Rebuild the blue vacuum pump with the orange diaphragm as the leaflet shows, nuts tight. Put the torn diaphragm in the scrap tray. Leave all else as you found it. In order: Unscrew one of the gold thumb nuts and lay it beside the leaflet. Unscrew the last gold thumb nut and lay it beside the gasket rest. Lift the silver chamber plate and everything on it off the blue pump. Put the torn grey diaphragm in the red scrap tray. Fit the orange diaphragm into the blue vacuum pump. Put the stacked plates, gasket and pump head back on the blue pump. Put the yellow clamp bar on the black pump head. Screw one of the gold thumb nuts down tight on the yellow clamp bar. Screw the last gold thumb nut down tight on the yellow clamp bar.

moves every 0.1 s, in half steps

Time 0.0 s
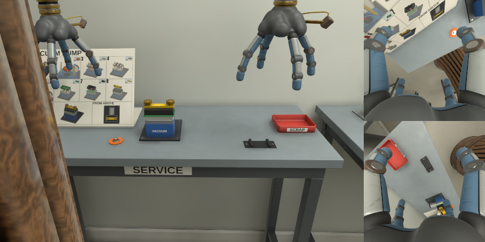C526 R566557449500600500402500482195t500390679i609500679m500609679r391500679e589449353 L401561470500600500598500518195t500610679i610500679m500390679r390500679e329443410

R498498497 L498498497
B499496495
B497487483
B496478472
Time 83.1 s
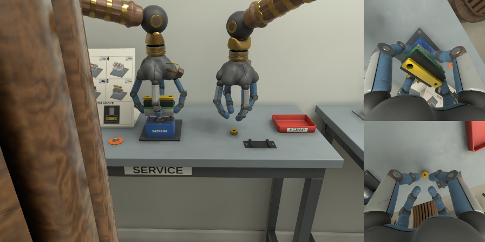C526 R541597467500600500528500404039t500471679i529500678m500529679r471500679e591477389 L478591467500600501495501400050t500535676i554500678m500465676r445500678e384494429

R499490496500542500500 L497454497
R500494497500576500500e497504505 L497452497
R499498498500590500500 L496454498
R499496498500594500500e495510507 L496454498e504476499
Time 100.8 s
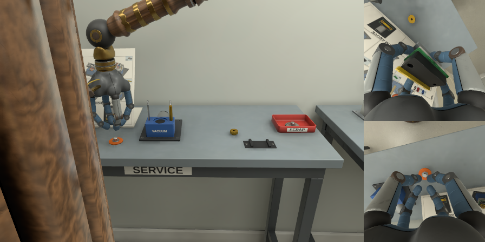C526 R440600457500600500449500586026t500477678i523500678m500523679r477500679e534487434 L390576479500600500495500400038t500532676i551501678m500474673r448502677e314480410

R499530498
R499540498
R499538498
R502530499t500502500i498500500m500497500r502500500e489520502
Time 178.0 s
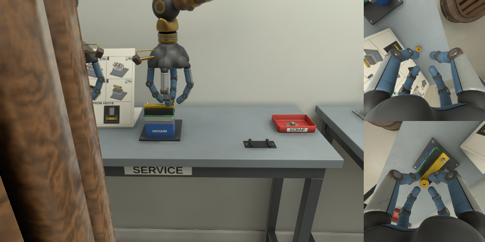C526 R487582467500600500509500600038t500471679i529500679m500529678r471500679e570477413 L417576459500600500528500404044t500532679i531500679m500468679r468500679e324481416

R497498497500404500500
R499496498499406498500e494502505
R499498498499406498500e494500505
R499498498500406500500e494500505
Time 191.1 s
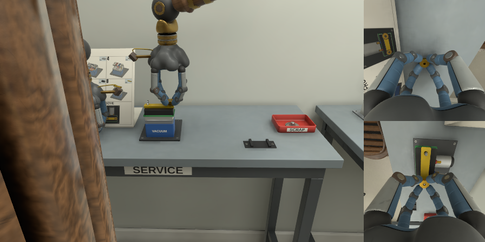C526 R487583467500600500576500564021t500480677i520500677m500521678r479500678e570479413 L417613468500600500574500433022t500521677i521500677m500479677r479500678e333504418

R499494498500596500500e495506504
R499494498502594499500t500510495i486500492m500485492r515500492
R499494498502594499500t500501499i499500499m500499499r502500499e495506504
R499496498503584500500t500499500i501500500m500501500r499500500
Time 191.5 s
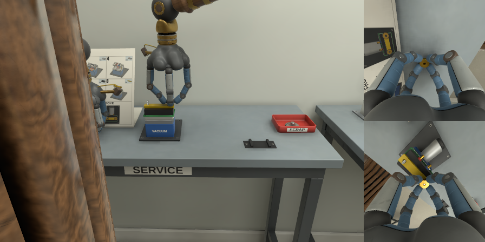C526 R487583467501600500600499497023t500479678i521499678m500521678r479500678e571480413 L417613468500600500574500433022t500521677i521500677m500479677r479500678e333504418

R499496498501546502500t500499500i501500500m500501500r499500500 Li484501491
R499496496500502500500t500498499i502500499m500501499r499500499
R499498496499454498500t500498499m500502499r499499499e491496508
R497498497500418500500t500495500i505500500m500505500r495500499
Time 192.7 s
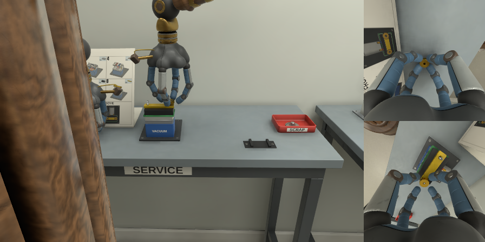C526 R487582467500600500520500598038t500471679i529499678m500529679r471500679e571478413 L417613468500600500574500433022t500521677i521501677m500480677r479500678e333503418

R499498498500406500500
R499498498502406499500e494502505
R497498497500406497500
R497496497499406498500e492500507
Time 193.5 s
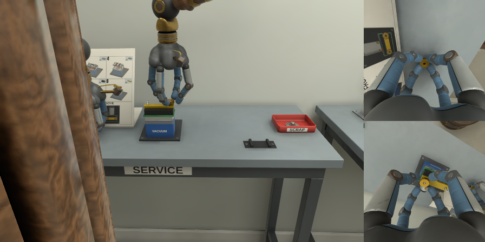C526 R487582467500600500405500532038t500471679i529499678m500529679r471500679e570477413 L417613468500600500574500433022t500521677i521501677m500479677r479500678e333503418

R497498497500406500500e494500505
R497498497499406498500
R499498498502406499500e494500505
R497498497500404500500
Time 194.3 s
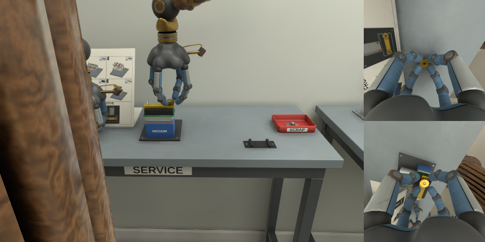C526 R487582467500600500450500414038t500471679i529499678m500529679r471500679e570476414 L417613468500600500574500433022t500521677i521501677m500479677r479500678e333503418

R499500498500406500500t500506499i494501500m500496500r505500500e495502504
R499500498500406500500t500506499i491500500
R499498498502406499500t500505500i495500500m500495500r505500500e495502504
R497498497500406500500t500504500i495500500m500495500r505500500e495500504
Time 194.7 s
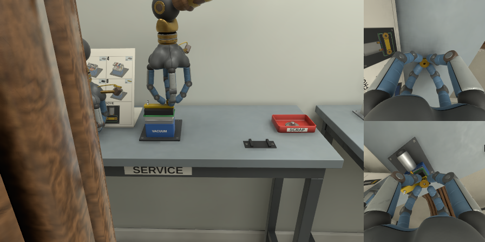C526 R487583467500600500528500404028t500477678i523500679m500525679r476500679e570476414 L417613468500600500574500433022t500521677i521501677m500479677r479500678e333503418

R497500497500424500500m500495500r505500500
R499500498500462500500t500505497i491500496m500492496r508500496
Rt500512493i480499488m501482489r518500489
Rt500515491i476499485m501478486r522501486
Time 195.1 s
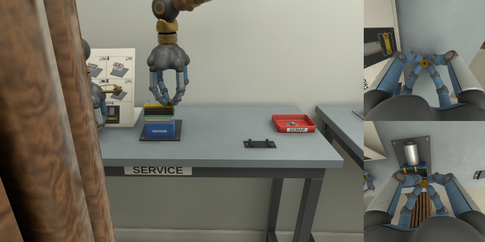C526 R487583467500600500560500420023t500479678i521501679m499522679r478499679e569476414 L417613468500600500574500433022t500521677i521501677m500479677r479500678e333503418

Rt500512493i481499489m501483490r518501489
R497496497502518499500e494498505
R497496497502556499500
R497496497500586500500i481499489e494504505
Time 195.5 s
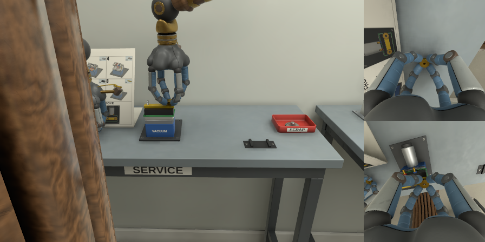C526 R487583467501600500543500410022t500479678i521500678m500521678r479500678e569476414 L417613468500600500574500433022t500521677i521501677m500479677r479500678e333503418

R499496498501594502500t500514492i477500486m500480488r521500488 Lt500489494i484501491m499515492r517500490
R499496498500594500500t500516491i474500484m499477486r524499486e495502504
R499496498500594500500t500517490i473500483m499475484r525499484
R497496497500596500500
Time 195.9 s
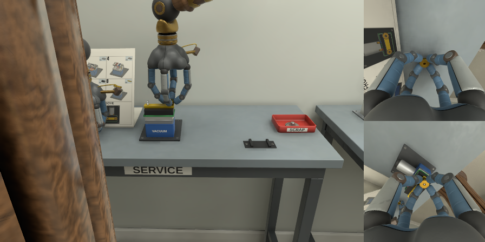C526 R487583467500600500472500404021t500480677i520500678m501521678r479501678e569476414 L417613468500600500574500433022t500521677i520501677m500479677r479501678e333503418

R497496497502596499500e494504505
R499496498502594499500
R499496498500594500500e494502505
R499496498501594502500
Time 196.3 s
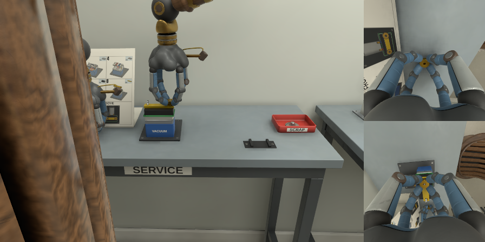C526 R487583467501600500415500447021t500480677i520499678m501521677r479500677e570477414 L417613468500600500574500433022t500521677i520501677m500479677r479501678e333503418

R499496498501594502500
R499496498500596500500i473501482m498476485r524498485e494504505
R499496498500596500500
R499496498502594499500
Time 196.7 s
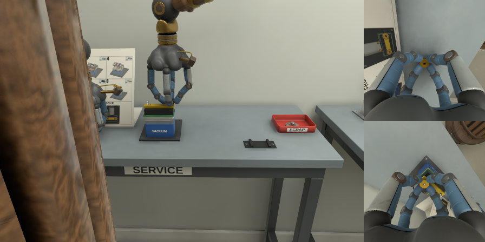C526 R487583467500600500401500517021t500480678i520500678m500521677r479500677e570477414 L417613468500600500574500433022t500521677i520501677m500479677r479501678e333504418

R499496498500594500500e495506504
R499496498500594500500
R499496498502594499500
R499496498502594499500e498506504
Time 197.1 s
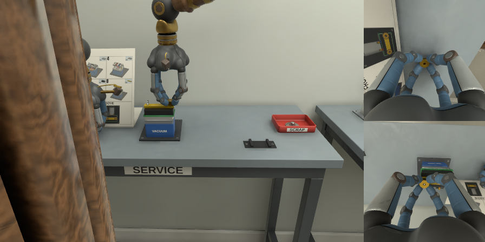C526 R487583467501600500437501578021t500479678i520500678m500520677r479500677e570479413 L417613468500600500574500433022t500521677i520501677m500479677r479501678e333504418

R499496498501594502500
R499496498501594502500e498504501
R499494498502596499500
R499496498502596499500e495506504
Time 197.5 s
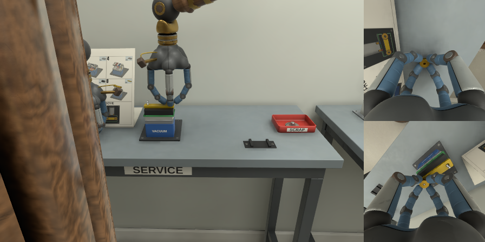C526 R487583467500600500495500600021t500479678i520500678m500520677r479500677e570479413 L417613468500600500574500433022t500521677i520501677m500479677r479501678e333504418

R499496498500594500500
R500496497500594500500e495508504
R500496497503594500500
R497496497503594500500e495506504
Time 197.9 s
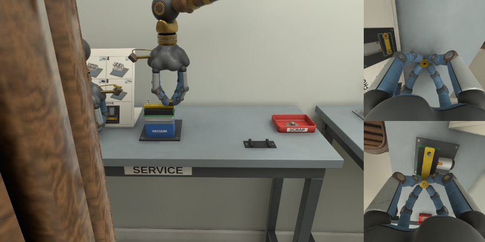C526 R487583467500600500569500572021t500479678i520500678m500520677r479500677e571481413 L417613468500600500574500433022t500521677i520501677m500479677r479501678e333504418

R499496498500594500500
R499496498500594500500t500515491i477500486m499480488r521499487e494510505
R497496497502596499500t500506497i490500495m500491496r509500496
R497496497502596499500t500499500i501500500m501500500r501500500e495508504
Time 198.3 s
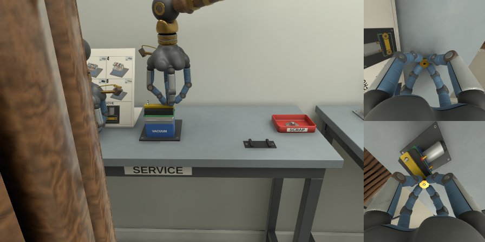C526 R487583467500600500600500507022t500479678i520500678m500521678r478500678e571482413 L417613468500600500574500433022t500521677i520501677m500479677r479501678e333503418

R499496496500570500500t500499500i501500500m500501500r499500500
R499496498500530500500t500498499i501500499m500501499r499500499
R499496498500480500500t500498499i501500499m499502499r498499499e494496505
R497496497500436500500t500496500i504500500m500504500r496499500
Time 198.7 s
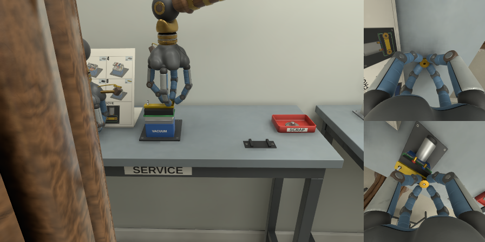C526 R487583467500600500599500483027t500476677i522500678m500523677r476500678e571482413 L417613468500600500574500433022t500521677i520501677m500479677r479501678e333503418

R497496497500412500500t500496501i506500501m500505501r495500500e494496505
R499498496500406500500t500496501r496501501
R500496497500406500500m500503501e495496504
R499496498500406500500
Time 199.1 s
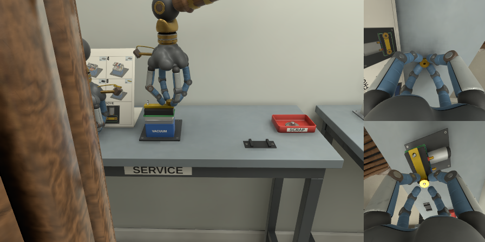C526 R487583467500600500587500550037t500472678i528500679m500528678r472500678e571480413 L417613468500600500574500433022t500521677i520501677m500479677r479501678e333503418

R497496497500406500500i501500500e494496505
R497498497500406500500
R499496498500406500500e494500505
R499496498500406500500
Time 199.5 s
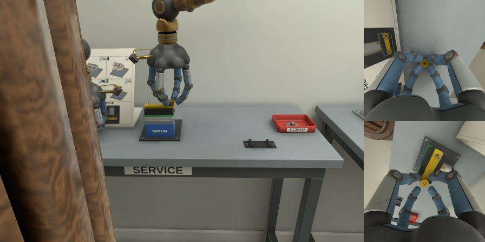C526 R487582467500600500532500595038t500471678i529500679m500529679r471500679e571479413 L417613468500600500574500433022t500521677i520501677m500479677r479501678e333503418

R497498497500406500500e494498505
R497500497500406500500
R499498498500406500500e492498507
R499496498500408500500
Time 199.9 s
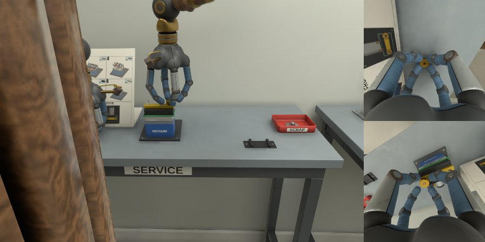C526 R487582467500600500461500592038t500471678i529500679m500529679r471500679e571478413 L417613468500600500574500433022t500521677i520501677m500479677r479501678e333503418

R497496497502408499500e490498506
R497500497502406499500
R497498497499406498500e492498507
R499496498499406498500 Lr517500491
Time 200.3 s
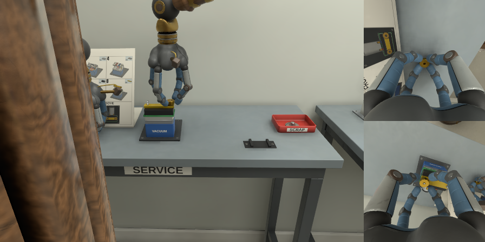C526 R487582467500600500410500544038t500471678i529500679m500529679r471500679e570477413 L417612468500600500574500433022t500521677i520501677m500479677r479501677e332503418

R499498498500406500500e492498507
R499500496500406500500 Lm499514492
R497498497500406500500
R497498497500406500500e494502505
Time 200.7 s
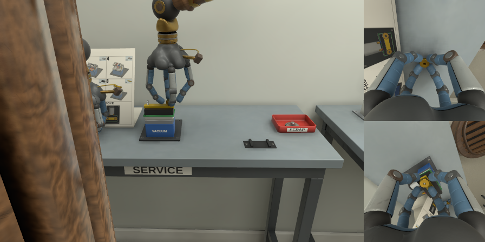C526 R487582467500600500404500473038t500471678i529500679m500529679r471500679e570478413 L417613468500600500574500433022t500521677i520501677m500479677r479501678e333503418

R499498498500406500500
R497498497502408499500e494500505
R497498497502408499500
R497498497500406500500e494502505
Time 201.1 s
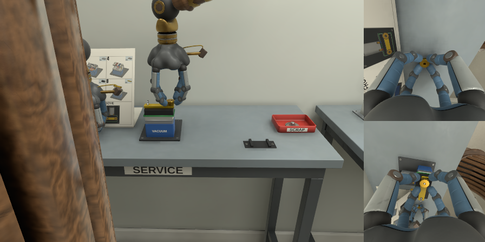C526 R487582467500600500445501416038t500471678i529500679m500529679r471500679e570477413 L417613468500600500574500433022t500521677i520501677m500479677r479501678e333503418

R499500498500406500500t500503500i497500500m500497500r503500500
R499500498500406500500t500508500i496500500m500495500r505500500e494500505
R497500497500406500500t500504500i496500500
R497498497500406500500t500504500i495500500m500495500r505500500e494502505
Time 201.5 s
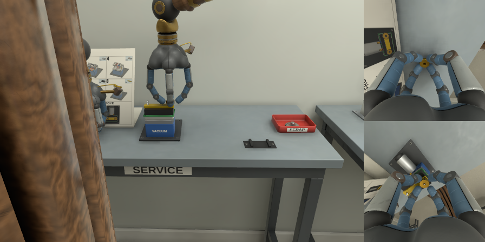C526 R487583467500600500505500400030t500476678i526500679m500526679r474500679e570476414 L417613468500600500574500433022t500521677i520501677m500479677r479501678e333503418

R499498496500410500500t500503500i495500500m500495500r505500500
R499498498500440500500i495500500
R499500498500476500500t500505497i493500496m500492496r508500496
Rt500512493i483500490m501482489r518500489
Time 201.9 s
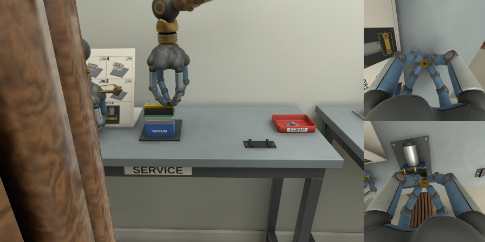C526 R487583467500600500557500418024t500479679i522500679m499522679r478500679e570477414 L417613468500600500574500433022t500521677i520501677m500479677r479501678e333503418

Rt500517489i476500484m501474483r526500483
R499498498502504499500t500517489i475500484m501474483r526500483
R499496498502532499500t500517490i476499485e495496504
R499496498500570500500
